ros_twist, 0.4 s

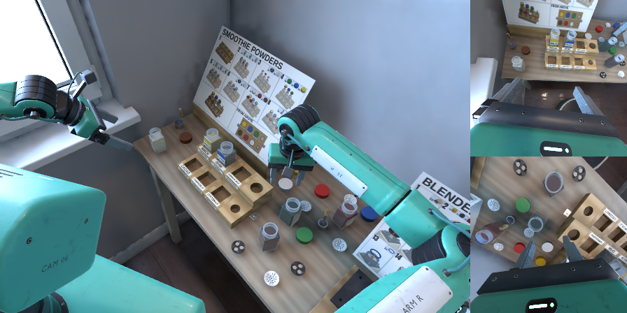R 581 -181 966, 1 -1 -100, -28 96 -1, 59. L 490 261 1067, 50 -37 -79, -60 -80 0, 110. Base. Camera 64 -219 1624, 62 22 -75, 36 -93 2

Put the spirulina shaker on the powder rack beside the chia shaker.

right_twist: {linear: {x: -0.018, y: -0.048, z: -0.024}, angular: {x: 0.02, y: 0.00, z: -0.71}}
right_gripper: {position: 0.059}
left_twist: {linear: {x: 0.000, y: -0.001, z: 0.000}, angular: {x: 0.00, y: 0.00, z: 0.00}}
left_gripper: {position: 0.110}
cmd_vel: {linear: {x: 0.000, y: 0.000}, angular: {z: 0.000}}
